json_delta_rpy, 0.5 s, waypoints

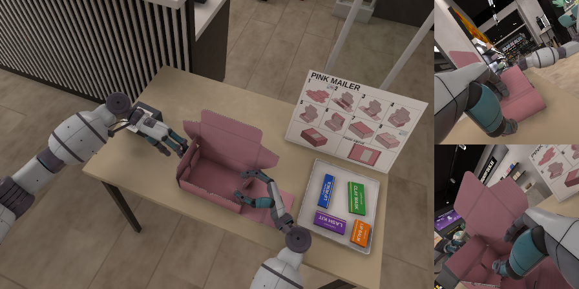R 743 -148 81, -3 99 -16, 98 6 18, 50, tips 30 25 153, 30 94 155, 9 97 154. L 757 127 99, -1 -52 -85, 1 85 -52, 55, tips 22 -20 153, 30 -96 154, 6 -96 154. Base. Camera 290 -219 993, 52 20 -83, 40 -92 3

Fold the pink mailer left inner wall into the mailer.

{"right": {"position": {"x": 1.8, "y": 0.4, "z": -11.5}, "rotation": {"roll": 0.5, "pitch": 1.2, "yaw": -0.1}, "grip": 0.44, "thumb": {"thumb_x": -8.8, "thumb_y": -2.6, "thumb_z": -0.1}, "index": {"index_x": 0.0, "index_y": 0.1, "index_z": 0.0}, "middle": {"middle_x": -3.1, "middle_y": 0.1, "middle_z": 0.1}}, "left": {"position": {"x": -0.5, "y": -71.8, "z": -7.9}, "rotation": {"roll": -3.2, "pitch": 0.2, "yaw": -0.1}, "grip": 0.47, "thumb": {"thumb_x": 0.4, "thumb_y": -0.4, "thumb_z": 0.0}, "middle": {"middle_x": 0.0, "middle_y": -1.2, "middle_z": 0.1}}}
